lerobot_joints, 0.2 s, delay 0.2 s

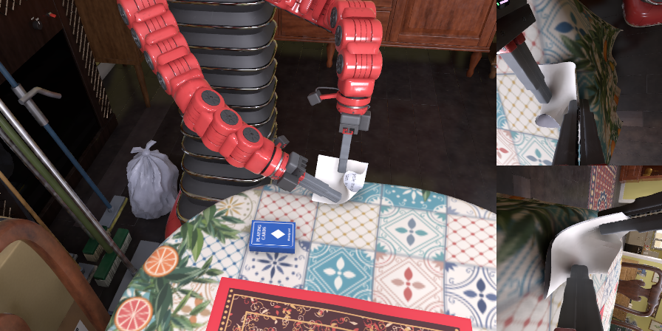R joints -39 11 -3 9 63 -13 2, 421 388 16, 3 87 -49, 2 49 87, 0. L joints 52 -1 28 33 67 -31 71, 352 398 44, 29 -2 -96, -96 4 -29, 2. Torso joints 746. Camera 1046 355 717, -69 -18 -70, -20 98 -5
{"right_j1.pos": -39.3, "right_j2.pos": 11.2, "right_j3.pos": -3.0, "right_j4.pos": 8.8, "right_j5.pos": 63.5, "right_j6.pos": -13.3, "right_j7.pos": 1.8, "right_grip.pos": 0, "left_j1.pos": 52.4, "left_j2.pos": -1.1, "left_j3.pos": 27.9, "left_j4.pos": 32.7, "left_j5.pos": 66.9, "left_j6.pos": -31.0, "left_j7.pos": 71.3, "left_grip.pos": 2, "t1.pos": 746.0}

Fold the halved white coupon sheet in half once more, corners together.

{"right_j1.pos": -39.4, "right_j2.pos": 11.4, "right_j3.pos": -3.0, "right_j4.pos": 8.5, "right_j5.pos": 63.4, "right_j6.pos": -13.1, "right_j7.pos": 1.5, "right_grip.pos": 0, "left_j1.pos": 62.7, "left_j2.pos": -4.9, "left_j3.pos": 28.9, "left_j4.pos": 30.2, "left_j5.pos": 78.9, "left_j6.pos": -21.8, "left_j7.pos": 46.1, "left_grip.pos": 0, "t1.pos": 745.8}
